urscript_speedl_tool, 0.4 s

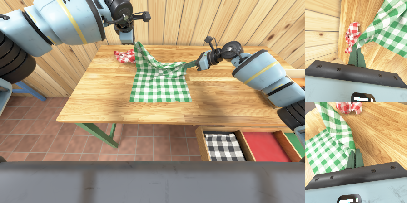R 196 360 504, -66 62 43, 54 0 84, 2. L -103 241 539, 1 77 64, 0 64 -77, 2. Base. Head 0 55. Camera 1246, 0 82 57, 100 0 0

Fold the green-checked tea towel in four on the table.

speedl(in_tool([-0.029, 0.024, 0.051, -0.17, -0.13, 0.14]), a=5) # right
rq_move(251) # right
speedl(in_tool([0.001, 0.065, 0.160, 0.04, 0.00, 0.00]), a=5) # left
rq_move(255) # left
set_base([0.000, 0.000, 0.000])
set_head([0.00, 0.00])
